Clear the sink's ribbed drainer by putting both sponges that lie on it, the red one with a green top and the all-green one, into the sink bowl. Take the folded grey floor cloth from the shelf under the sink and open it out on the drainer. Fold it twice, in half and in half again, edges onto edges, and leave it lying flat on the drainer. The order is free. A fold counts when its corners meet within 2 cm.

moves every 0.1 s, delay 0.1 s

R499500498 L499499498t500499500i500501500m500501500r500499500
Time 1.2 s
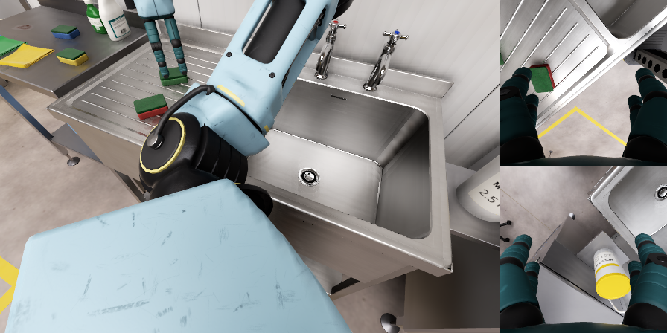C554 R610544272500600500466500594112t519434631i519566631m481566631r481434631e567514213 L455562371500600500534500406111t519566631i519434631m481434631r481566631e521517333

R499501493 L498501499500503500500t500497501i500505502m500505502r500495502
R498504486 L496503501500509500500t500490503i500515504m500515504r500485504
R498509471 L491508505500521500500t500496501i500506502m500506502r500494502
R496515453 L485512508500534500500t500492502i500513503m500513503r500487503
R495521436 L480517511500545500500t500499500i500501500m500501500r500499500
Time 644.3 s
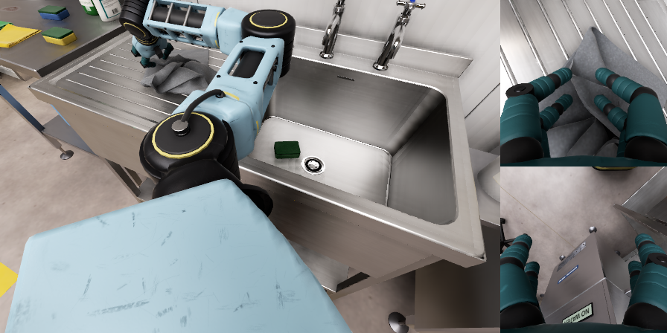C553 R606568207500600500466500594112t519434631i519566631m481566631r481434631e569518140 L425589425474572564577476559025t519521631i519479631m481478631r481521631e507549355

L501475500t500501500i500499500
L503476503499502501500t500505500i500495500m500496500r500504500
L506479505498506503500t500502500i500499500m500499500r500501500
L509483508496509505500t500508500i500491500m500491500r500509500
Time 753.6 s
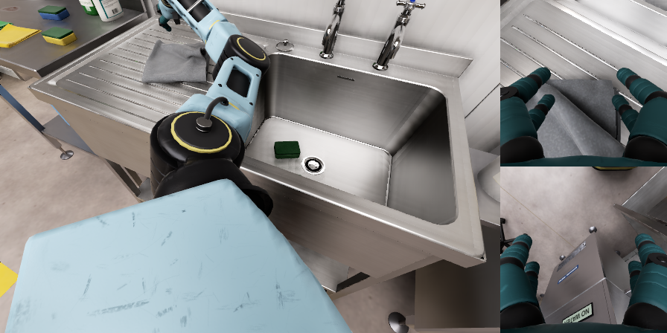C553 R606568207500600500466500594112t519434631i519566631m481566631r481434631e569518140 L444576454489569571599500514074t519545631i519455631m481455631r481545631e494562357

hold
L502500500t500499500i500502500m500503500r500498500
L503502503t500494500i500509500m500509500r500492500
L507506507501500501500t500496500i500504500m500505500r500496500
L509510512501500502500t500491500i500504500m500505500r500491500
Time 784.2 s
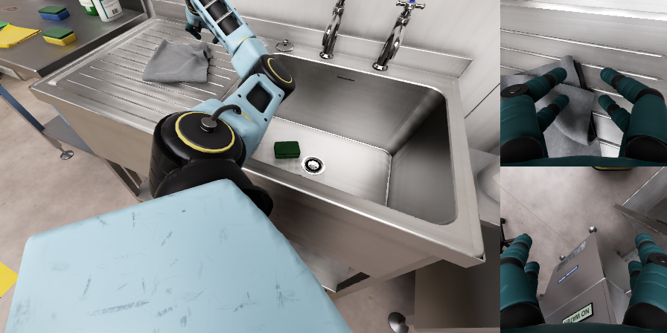C553 R605567204500600500466500594112t519434631i519566631m481566631r481434631e568517137 L466581443498578563595521477034t519525631i519475631m481475631r481526631e506568350

L502512502497508507500t500497499i500505499m500505499r500495499
L501512501t500498500i500502500m500503500r500498500
L500511499t500495499i500507498m500506498r500493498
L500511499t500501500i500499500m500499500r500500501
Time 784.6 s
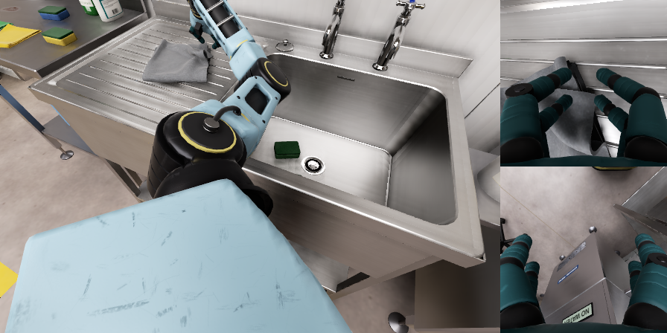C553 R606569207500600500466500594112t519434631i519566631m481566631r481434631e569518140 L466587446497580560591527468025t519521631i519479631m481479630r481521631e505571352

L499510498t500501501i500499501m500499501r500501501
L499510498t500502501
L499510498r500501500
L499511498
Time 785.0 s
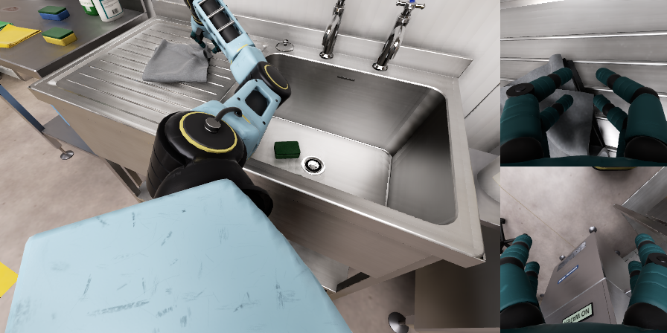C553 R605567204500600500466500594112t519434631i519566631m481566631r481434631e568517137 L467589444498580560591527468026t519521631i519479631m481479631r481521631e506571349

L499510498
L499509498
L499507498
L499505498
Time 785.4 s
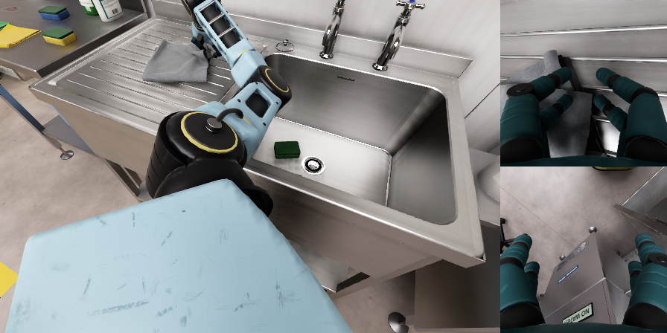C553 R605567204500600500466500594112t519434631i519566631m481566631r481434631e568517137 L467592444498580560591527468026t519521631i519479631m481479631r481521631e506573349

hold
hold
L500500499
hold
